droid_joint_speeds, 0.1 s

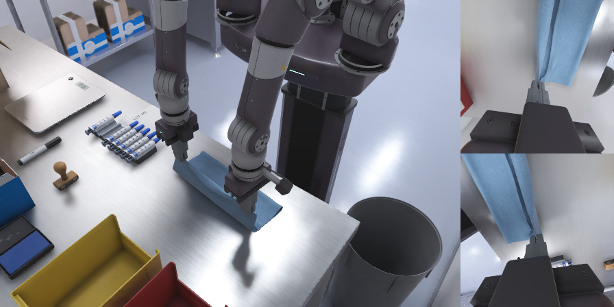R joints -15 45 18 105 1 11 -67, 413 -97 86, 1 1 -100, 99 -15 1, 2. L joints -7 41 29 92 -1 18 -91, 439 143 87, -1 1 -100, -99 15 1, 2. Torso joints 893. Camera 886 469 800, -55 -46 -70, -64 77 -1

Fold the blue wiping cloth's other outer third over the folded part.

[-0.10, -0.14, 0.14, 0.25, 0.00, -0.25, 0.10, 1.00, -0.01, -0.20, 0.17, 0.31, -0.02, -0.28, 0.03, 0.99, 0.000]
